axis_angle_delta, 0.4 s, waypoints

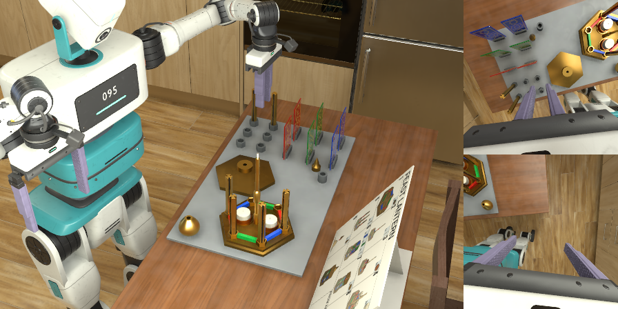R 274 -291 1167, 0 0 -100, 0 -100 0, 128. L 329 397 1081, 0 0 -100, 10 -100 0, 28. Base. Camera 1096 -835 1997, -46 65 -61, 82 57 -1

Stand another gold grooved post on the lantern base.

right position: 0.0 0.0 0.0; rotation: -0.98 -0.21 0.05 0.1
left position: -4.0 12.9 -1.0; rotation: 0.01 0.03 1.00 7.9
base: 0.0 0.0 0.0
